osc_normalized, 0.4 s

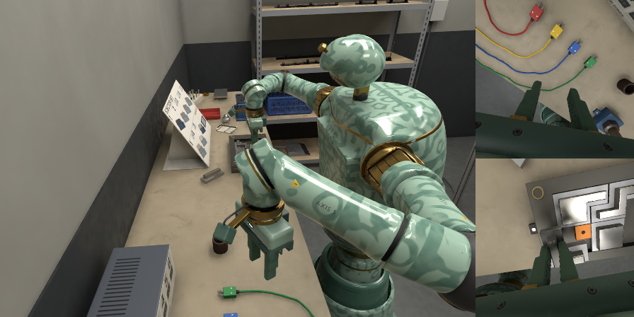R 351 -287 112, 0 0 -100, 7 -100 0, 13. L 398 385 210, 0 0 -100, 46 -89 0, 40. Base. Camera 445 772 662, -2 -87 -50, -100 5 -4

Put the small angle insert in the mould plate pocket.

[-0.087, -0.095, -0.111, -0.006, -0.006, -0.062, 0.99, 0.000, 0.000, 0.000, 0.000, 0.000, 0.000, 0.27, 0.000, 0.000, 0.000]
